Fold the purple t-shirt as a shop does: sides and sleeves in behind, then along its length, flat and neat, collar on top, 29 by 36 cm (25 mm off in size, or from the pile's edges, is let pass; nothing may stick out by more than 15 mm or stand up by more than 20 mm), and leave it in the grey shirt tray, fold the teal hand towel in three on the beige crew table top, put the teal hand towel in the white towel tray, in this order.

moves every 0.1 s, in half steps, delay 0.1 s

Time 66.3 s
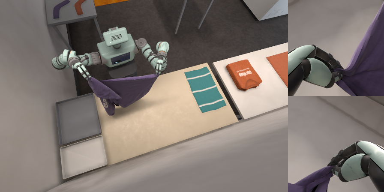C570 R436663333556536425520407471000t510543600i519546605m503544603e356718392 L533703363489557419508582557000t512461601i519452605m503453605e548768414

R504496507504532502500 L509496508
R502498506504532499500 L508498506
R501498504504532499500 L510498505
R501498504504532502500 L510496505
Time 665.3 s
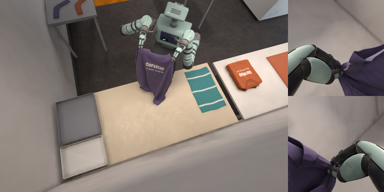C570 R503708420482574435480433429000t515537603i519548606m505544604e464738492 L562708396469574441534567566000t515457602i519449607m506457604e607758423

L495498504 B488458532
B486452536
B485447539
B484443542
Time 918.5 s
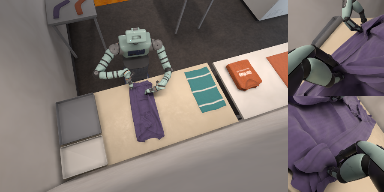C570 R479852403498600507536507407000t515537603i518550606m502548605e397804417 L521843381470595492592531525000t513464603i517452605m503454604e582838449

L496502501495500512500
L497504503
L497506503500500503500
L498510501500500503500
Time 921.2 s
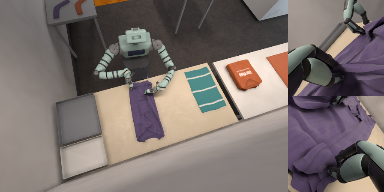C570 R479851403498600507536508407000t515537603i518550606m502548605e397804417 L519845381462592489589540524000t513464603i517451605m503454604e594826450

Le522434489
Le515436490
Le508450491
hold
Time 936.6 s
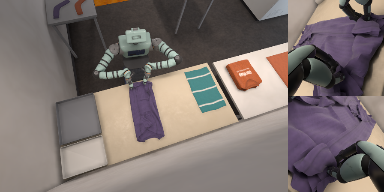C570 R479851403498600507536507407000t515537603i518550606m502548605e397804417 L516846415500600500526500597001t514466603i517452605m504452605e593777444

hold
L500496503
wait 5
Lt501486494i500510496
Lt500490497i500508498m500503499
Lt500494498i500506498m500502499
Lt500496499i500504499
Lt500496499m500502500
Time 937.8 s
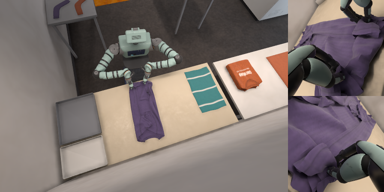C570 R479851403498600507536507407000t515537603i518550606m502548605e397804417 L516845415500600500526500597002t514467604i517452605m504452605e593777444

Lt500498499i500503499m500501500
hold
Lt499499499i500502499
L503496503t499499500
Li500501500
L503496503
L505494503
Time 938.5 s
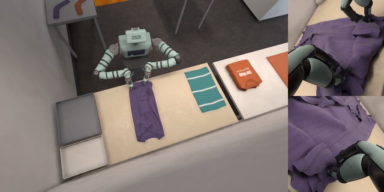C570 R479851403498600507536507407000t515537603i518550606m502548605e397804417 L516845416500600500526500597002t513467604i517452605m504452605e593777445

L505494503t500499500
L505494503
L507494505
L508494506
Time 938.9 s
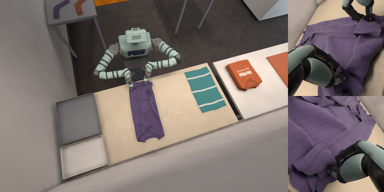C570 R479851403498600507536507407000t515537603i518550606m502548605e397804417 L518844416500600500526500597002t513467604i517452605m504452605e595776446

L508492506
L508492506
L508492506
L510492505
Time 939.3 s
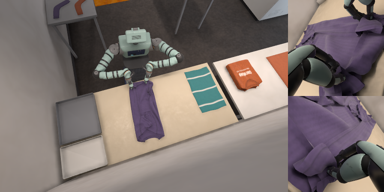C570 R479851403498600507536507407000t515537603i518550606m502548605e397804417 L520843417500600500526500597002t513467604i517452605m504452605e597775448

L511492504
L511492507
L511490507
L511490507
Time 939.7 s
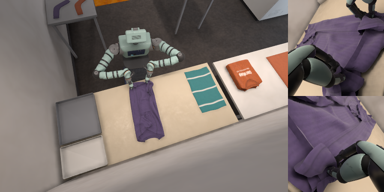C570 R479851403498600507536507407000t515537603i518550606m502548605e397804417 L522842418500600500526500597001t513467604i517453605m504453605e599775450

L514490507
L512490505
L507494505
hold
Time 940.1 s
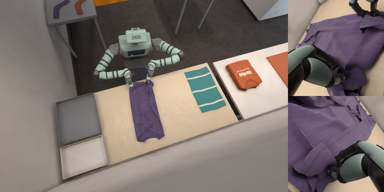C570 R479851403498600507536507407000t515537603i518550606m502548605e397804417 L525841418500600500526500597001t513467604i517453605m504453605e601774453

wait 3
Lt500495498i500503499m500502499
Lt501490497i500506498m500503499
Lt501486494i500509496m500505498
hold
L497496503t501487494i499509496
L495496507502502499500t501487495
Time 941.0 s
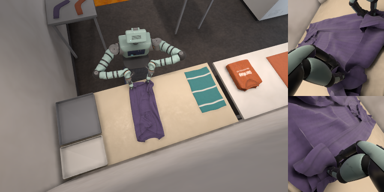C570 R479851403498600507536507407000t515537603i518550606m502548605e397804417 L524841418500600500526500597000t513464603i518454605m504455604e601774453

L491496511504504499500
L488496513504504499500
L486494515504504499500
L485494516
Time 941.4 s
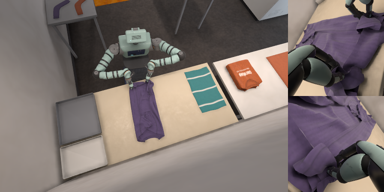C570 R479851403498600507536507407000t515537603i518550606m502548605e397804417 L522840420501600503529497596000t513464603i517453605m503455604e599773451

L482494516502504499500
L482496516504504499500
L480496514504504499500
L482496513503504500500
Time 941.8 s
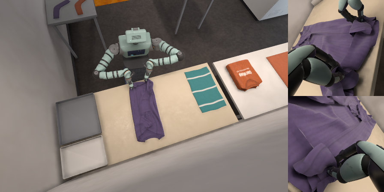C570 R479851403498600507536507407000t515537603i518550606m502548605e397804417 L518840423502600506531494595000t513464603i517453605m503455604e596771449

L485498510503504500500
L487498509502504499500
L484500509502506499500
L484502509502506499500
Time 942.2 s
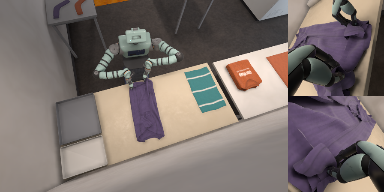C570 R479851403498600507536507407000t515537603i518550606m502548605e397804417 L514840425503600507535492593000t513464603i517453605m503455604e593771446

L484502506503504500500
L484502506503506500500
L484504506500506500500
L483506504500506500500
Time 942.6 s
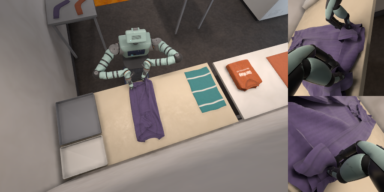C570 R479851403498600507536507407000t515537603i518550606m502548605e397804417 L511841426503600509539491592000t513464603i517453605m503455604e590772444

L484506503
L484506503502504499500
hold
L497498503
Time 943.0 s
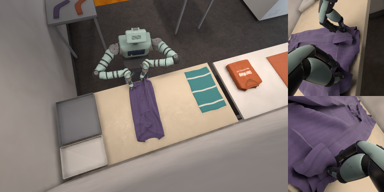C570 R479851403498600507536508407000t515537603i518550606m502548605e397804417 L508843426505599509542489590000t513464603i517453605m503455604e587773441

L500498503
hold
hold
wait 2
L496506501500502500500
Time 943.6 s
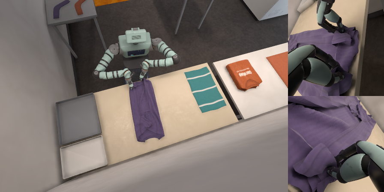C570 R479851403498600507536507407000t515537603i518550606m502548605e397804417 L508843426504599509542490590000t513464603i517453605m503455604e587773441

L493516501
L493520501502502499500
L493520501
L493518501
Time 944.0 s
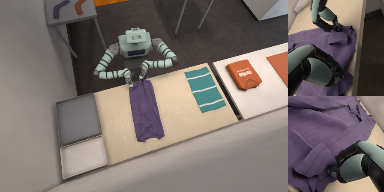C570 R479851403498600507536508407000t515537603i518550606m502548605e397804417 L506848426505599510543488590000t513464603i517453605m503455604e585777439

L494514502501502502500
L495512504503502500500
L497510503502502499500
L497506503
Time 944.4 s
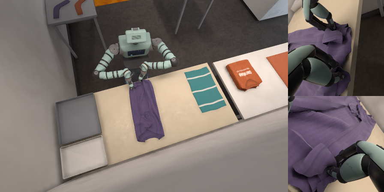C570 R479851403498600507536507407000t515537603i518550606m502548605e397804417 L505851426506599512544487589000t513464603i517453605m503455604e583779438

L498504504502502499500
L498500504500502500500t501492497i500507498m500502499
L498498507t500501499i500501499m500498500
L499498508497500503500t500509501i500495501m500494501
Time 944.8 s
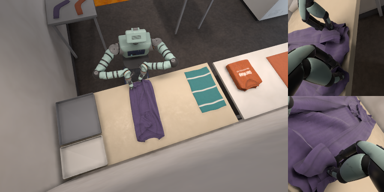C570 R479851403498600507536507407000t515537603i518550606m502548605e397804417 L504852427506599512545487588000t513464603i518453605m503454604e583780437

L499498508t500507501i500497501m500496501
L499498508496500501500t500512501i500492501m500492501e497498500
Lt500504500i500497500m500497500
L498496507498500501500t500507500i500493500m500493500
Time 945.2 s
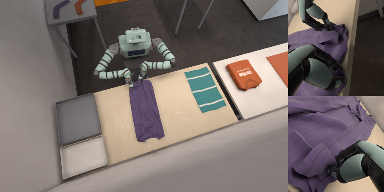C570 R479851403498600507536507407000t515537603i518550606m502548605e397804417 L504852428505599509545490589015t513475604i517447606m503447605e583780437

L499498508498500501500t500501500i500498500m500499500
L502498509496500501500t500506500i500494500m500494500
Lt500502500i500498500m500498500
L502496506497500503500t500507500i500493500m500493500
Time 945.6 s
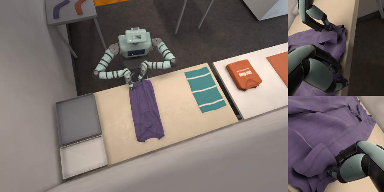C570 R479851403498600507536508407000t515537603i518550606m502548605e397804417 L504852429504600507545492589024t512479604i517442606m503442605e583780437

L502496506t500502500i500499500m500498500
L504494505496496501500t500507500i500494500m500494500
L508488503496492501500t500502500i500499500m500499500
L514478504496490501500t500506500i500495500m500495500
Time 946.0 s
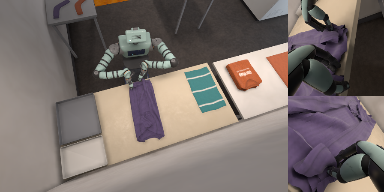C570 R479851403498600507536508407000t515537603i518550606m502548605e397804417 L506851430502600504542495591034t512484604i518437606m503437605e584780438

L515472503496492501500t500502500i500498500m500499500
L515472503497494503500t500504500i500496500m500496500
L510474505497494503500e492438515
L507476505t500501500i500499500m500499500e437346531
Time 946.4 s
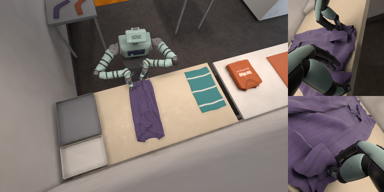C570 R479851403497600507536508407000t515537603i518550606m502548605e397804417 L508846430500600502538498593041t512488604i518434606m503433605e585772441

L495476504497498505500t500501500i500499500m500499500e374298555
L507472502498494501500e333302591
L524468498499492496500e317344615
L525470495499492496500e346406603
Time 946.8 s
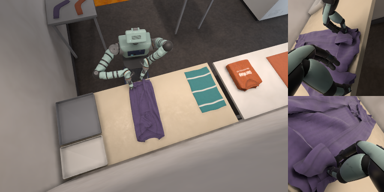C570 R479851404498600507536507407000t515537603i518550606m502548605e397804417 L511840429499600500534500594043t512488604i518433606m503433605e552731458

L517482498e413462558
hold
L504498499
hold
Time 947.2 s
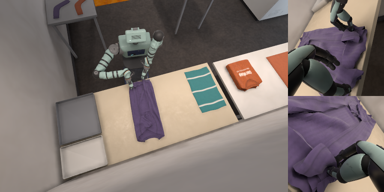C570 R479852403498600507536508407000t515537603i518550606m502548605e397805417 L513839429500600500533500595043t512488604i518433606m503433605e541726466

hold
L498496504
hold
hold
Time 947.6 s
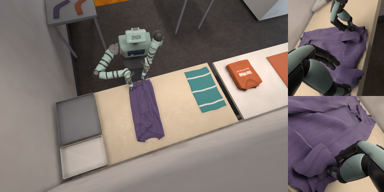C570 R479851403498600507536507407000t515537603i518550606m502548605e397805417 L512839429500600500533500594043t512488604i518433606m503433605e541726466

hold
hold
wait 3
Le509504492
Le522506486
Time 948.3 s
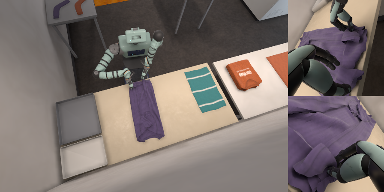C570 R479851403498600507536507407000t515537603i518550606m502548605e397805417 L512839429500600500533500594043t512488604i518433606m503433605e542726466

Le527508485
hold
hold
hold
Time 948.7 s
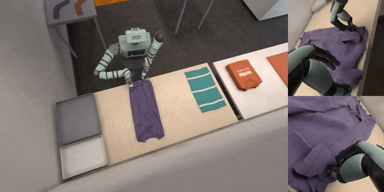C570 R479851403498600507536508407000t515537603i518550606m502548605e397805417 L513839429500600500533500594043t512488604i518433606m503433605e545727465

L510498494e522508489
L520500486502498499500e540512482
L524500482504498499500e541512483
L524500482e538512486
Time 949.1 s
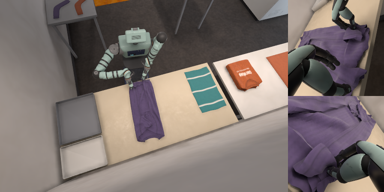C570 R479851403498600507536507407000t515537603i518550606m502548605e397805417 L515839427501600501532498595043t512488604i518433606m503433605e551728462

L523500483502498499500e536512487
L521500485e535514489
L523498483502498499500e533512490
L523500483503498500500e532512491
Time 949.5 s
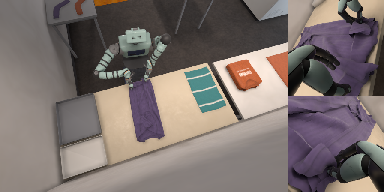C570 R479851403498600507536507407000t515537603i518550606m502548605e397805417 L520840423501600503531497595043t512488604i518433606m503433605e559731461

L523500483503498500500e529514491
L523500483502498499500e528514492
L521498482502498499500e526512494
L518500484502498499500e520512493
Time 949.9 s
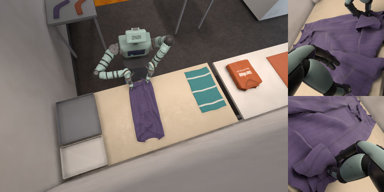C570 R479851403498600507536507407000t515537603i518550606m502548605e397805417 L525840418501600505530494595043t512488604i518433606m503433605e566733460

L512498492e513508494
Le505504496
L501498502
hold
